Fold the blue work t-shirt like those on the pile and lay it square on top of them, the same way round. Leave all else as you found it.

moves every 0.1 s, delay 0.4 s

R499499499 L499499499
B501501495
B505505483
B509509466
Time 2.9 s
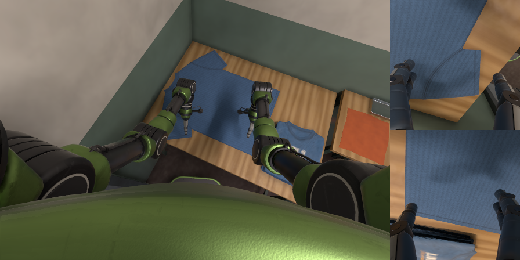C570 R575729342500600500507500600126t500425646i512574647m488574647e562642280 L489729346500600500493500400126t500575645i512426647m488426647e461641289

B513513452
B517515441
L499500500 B519517435
B519517433
B517516436
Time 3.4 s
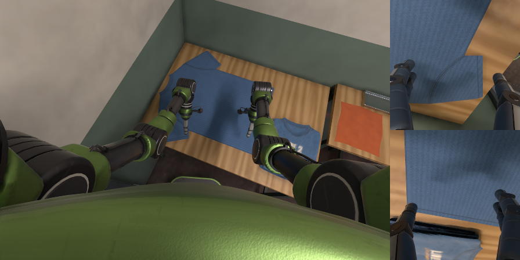C570 R574729343500600500507500600126t500425646i512574647m488574647e562642281 L488729347500600500493500400126t500575645i512426647m488426647e461641290

B515514444
B512511457
B508507472
B503503488
hold
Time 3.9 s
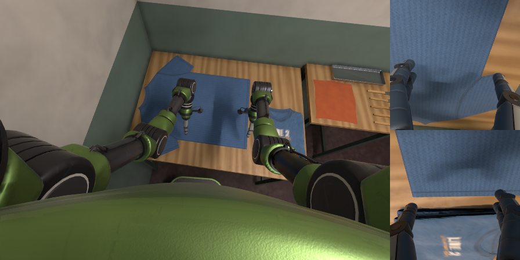C570 R575729342500600500507500600126t500425646i512574647m488574647e563642279 L489729346500600500493500400126t500575645i512426647m488426647e461641288

hold
hold
hold
hold
R498499499501503500500t500504500i500496500m500496500 L496499497500497500500t500496500i500504500m500504500
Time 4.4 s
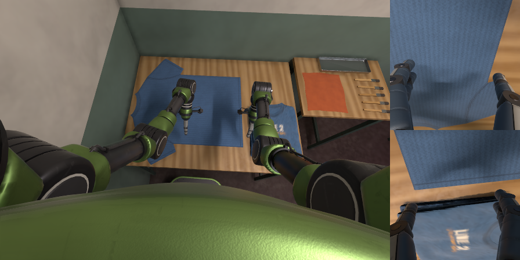C570 R574729342500600500507500600126t500425646i512574647m488574647e562642279 L489729346500600500493500400126t500575645i512426647m488426647e461641288

R498499497503506501500t500512500i500488500m500488500 L492497493501493499500t500488500i500512500m500512500
R497498495504509501500 L488496490502490499500t500488500i500512500m500512500
R497496494505510501500t500511499i500490499m500490499 L487495489502489499500t500489500i500511500m500511500
R496495494505511501500t500511499i500490499m500490499 L486495488502488499500t500489500i500511500m500511500
R496495494505512502500t500511500i500489500m500489500 L485495488502487499500t500489500i500511500m500511500
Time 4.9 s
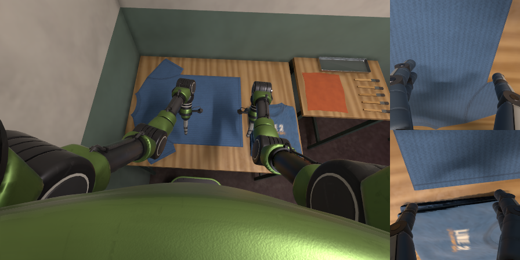C570 R574729342500600501511499599122t500430646i512568647m488568647e562643278 L487729345500600500496500400122t500570646i512431647m488431647e460642286

R496496494505513502500t500512500i500488500m500488500 L484495487502486499500t500489500i500511500m500511500
R496495494506513502500t500513500i500487500m500487500 L484495486502485499500t500489500i500511500m500511500
R495495493507514502500t500512500i500488500m500488500 L483495484502484499500t500489500i500511500m500511500
R494495492507515502500t500512500i500488500m500488500 L483494482502483499500t500489500i500511500m500511500
R494494491507516502500t500504500i500497500m500497500 L482494481503482499500t500494500i500506500m500506500
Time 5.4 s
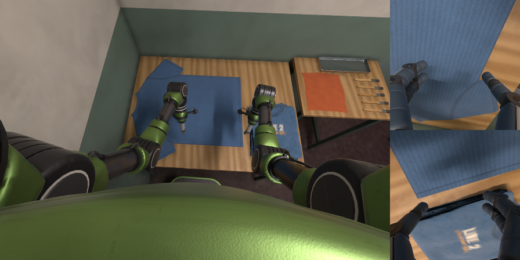C570 R573727340498600509528492596086t500448645i512551647m488551647e562646271 L481726341501600503516503401086t500552646i512449647m488449647e454647276

R494494491507516503500t500512498i500490499m500490499 L481494481503482499500t500493499i500506499m500506499
R494494490507516503500t500501500i500499500m500499500 L480494480503482499500t500497500i500503500m500503500
R494494490507517503500t500511498i500491499m500491499 L480493480503481498500t500494499i500505499m500505499
R494493490508517502500t500499501i500499501m500499501 L480493480503481498500t500484496i500513498m500513498
R494493490508517502500 L480493480502481499500t500496500i500503500m500503500
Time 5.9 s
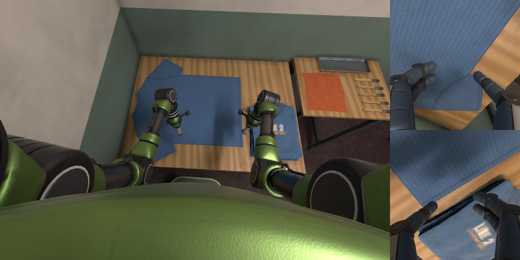C570 R570725338499598520550483585058t500463645i512537646m488537646e560649259 L474724334501600508542506409060t500539646i512462647m488462647e448650262

R493494489507518504500 L480493479501481499500t500503501i500499501m500499501
R494494488506518507500i500501500m500501500 L481493479499481499500i500495501m500495501
R494494488506518508500t500499500 L481493479498481499500
R494493488506518508500 L482494479497481499500
R494493488505518508500 L482494479497481499500
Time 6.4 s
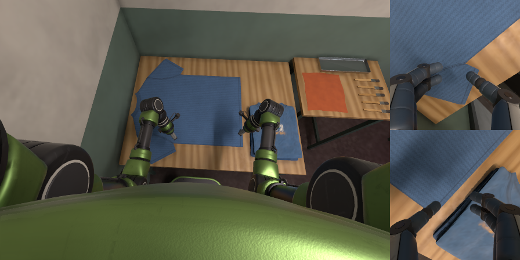C570 R568722334502595531572477566051t500466645i512534647m488534647e557651246 L464721325501599511567508426045t500531645i512469646m488469646e445651246

R495492488505518508500 L482495478497482500500
R495492488505517508500 L482495478497482500500
R495493488505517507500 L483495479498483500500
R495493489505516507500 L484494480498484499500
R495493489505516506500 L484494480498485499500
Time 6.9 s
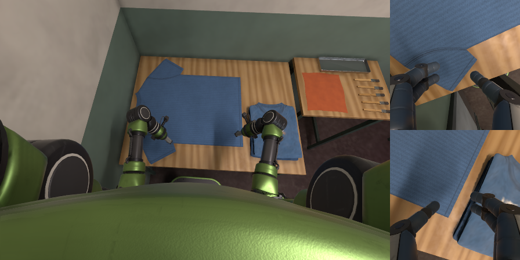C570 R565719329500592538590483540052t500465646i512534647m488534647e553651234 L456718316500600507586504449052t500535646i512466646m488466646e447650235

R495493489505514506500 L485494481497485499500
R496493489504514506500 L486494483498486500500
R496494489504513506500 L487494484498487500500
R496495489504512505500 L488495485498488500500
R496495490503510504500 L489495486498489500500
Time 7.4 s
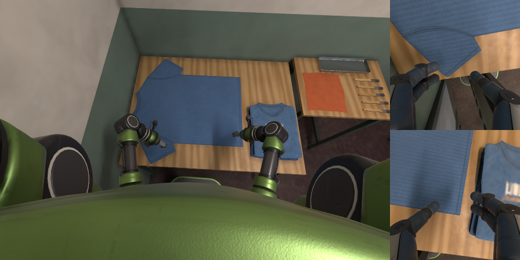C570 R563716325501589545598491515052t500465646i512534647m488534647e549650223 L448716307500600503596501473052t500535646i512466646m488466646e451649226

R497495493503509504500 L491496487498491500500
R498497495 L494497491499494500500
hold
R500499499
hold
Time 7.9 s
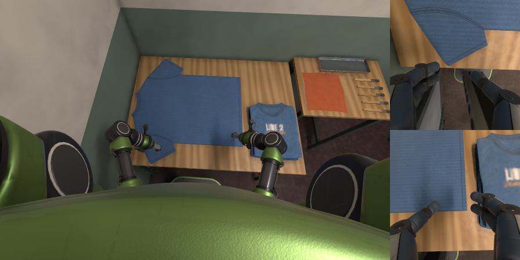C570 R561713321503587549600499496052t500465646i512534647m488534647e545647215 L443713300500600500600500491052t500535646i512466646m488466646e456647222

hold
R500500500 L500500500
R500505500e500505500 L500505500e500505500
R500513500e500513500 L500513500e500513500
R500520499e500521500 L500520499e500521500
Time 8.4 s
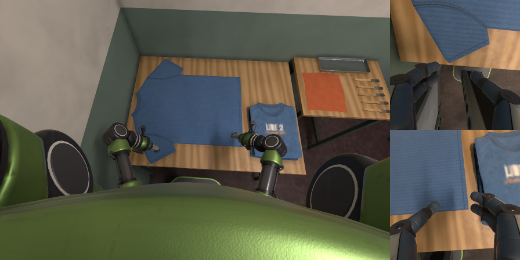C570 R561713320503587550600500494052t500465646i512534647m488534647e544647213 L442713299500600500600500494052t500535646i512466646m488466646e457647221

R500522500e500524499 L500522499e500524500
R500519500e500520499 L500518499e500520500
Re500512500 L500510500e500512500
L500504500
hold
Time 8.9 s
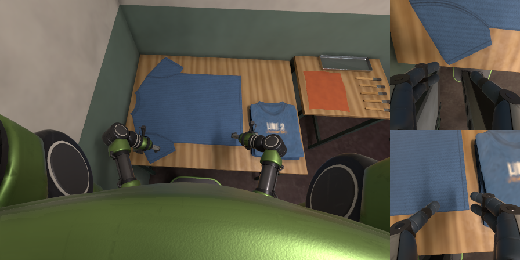C570 R561713320503587550600500495052t500465646i512534647m488534647e544647214 L442713299500600500600500494052t500535646i512466646m488466646e457647221

hold
hold
R500506499 L500505499
R500513499500498499500 L500512499
R501519499500497498500 L501518499
R501523499500496498500 L501521499
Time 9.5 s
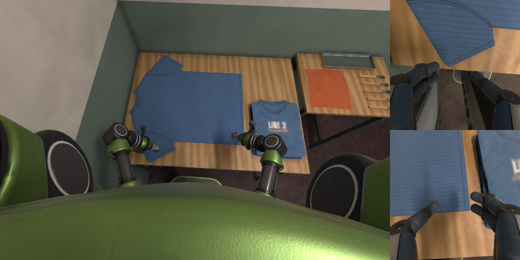C570 R561713320503587550600500495052t500465646i512534647m488534647e544647214 L442713299500600500600500494052t500535646i512466646m488466646e457647221

R500525499500496498500 L501524499
R500526500500496497500 L500527499
R501526500500496497500 L500528499
R501527500500496497500 L500529499
R501527500500496498500 L500527498
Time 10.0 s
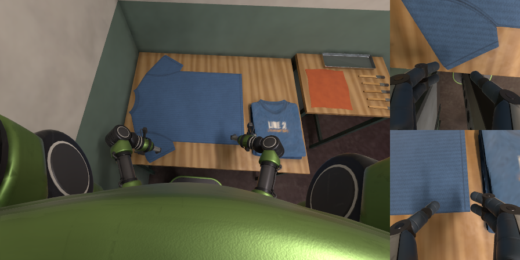C570 R561721320502587550600498499052t500465646i512534647m488534647e545648216 L443721299500600500600500494052t500535646i512466646m488466646e456647222

R500525500500496498500 L500526498
R500521499499496498500 L501522498
R499517498499497498500 L501518498
R500512499 L501512498
R499508499 L501508499
